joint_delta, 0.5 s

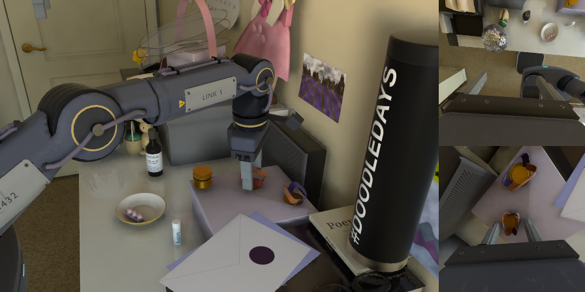R joints -32 75 -27 25 8 85 61, 646 61 101, 8 4 -100, -63 -77 -8, 53. L joints 16 -11 15 73 -19 115 -10, 281 349 410, 0 0 -100, 0 -100 0, 110. Torso joints 593. Camera 369 -568 539, 27 84 -48, 95 -31 0

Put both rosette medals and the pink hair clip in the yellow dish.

R500500500501500499500474
